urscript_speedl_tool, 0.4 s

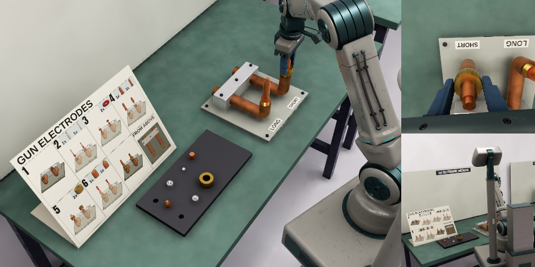R 239 1009 1169, 1 100 -1, -54 -1 -84, 41. Camera 1979, -2 75 66, 100 3 0

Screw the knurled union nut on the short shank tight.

speedl(in_tool([0.001, 0.000, 0.000, 0.01, 0.00, 1.81]), a=5)
rq_move(135)
